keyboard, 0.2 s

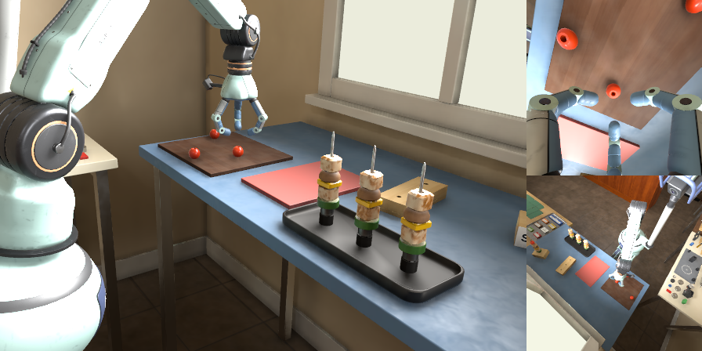R -52 334 1195, 0 100 -1, 82 1 58, 49, tips 0 -33 134, 28 16 133, -28 16 133. Base. Camera 405, 1 35 94, 100 -3 0

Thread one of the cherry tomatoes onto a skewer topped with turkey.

> f21
